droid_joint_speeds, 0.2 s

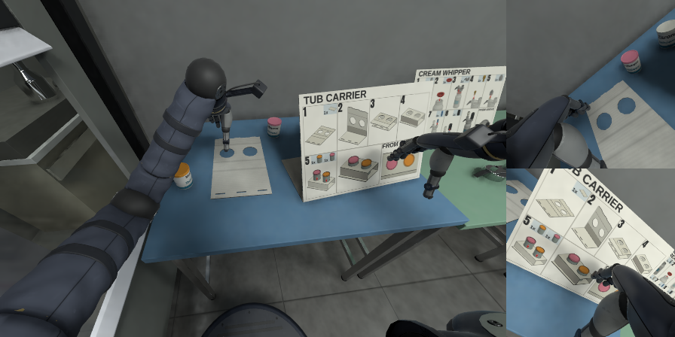R joints 33 125 -31 131 100 -43 28, 384 -403 146, 0 0 -100, 100 0 0, 96, tips 15 -12 123, 21 106 124, 4 106 125, -13 107 122, -28 104 102. L joints 64 3 -37 95 20 -114 41, 589 31 139, 0 0 -100, -100 0 0, 96, tips 15 12 123, 21 -106 124, 4 -106 125, -13 -107 122, -28 -104 102. Torso joints 542. Base. Camera 131 -8 455, 70 -6 -71, -9 -100 0

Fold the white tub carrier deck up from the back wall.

[0.01, 0.02, 0.07, -0.02, 0.09, -0.06, -0.03, 0.00, 0.000, 0.000, 0.000, 0.000, 0.000, 0.000, 0.000, 0.000, 0.000, 0.000, 0.000, 0.000, 0.000, 0.000, 0.000, 0.05, -0.01, 0.03, -0.01, 0.02, -0.04, -0.02, 0.00, 0.000, 0.000, 0.000, 0.000, 0.000, 0.000, 0.000, 0.000, 0.000, 0.000, 0.000, 0.000, 0.000, 0.000, 0.000, -0.069, 0.000, 0.000, 0.00]
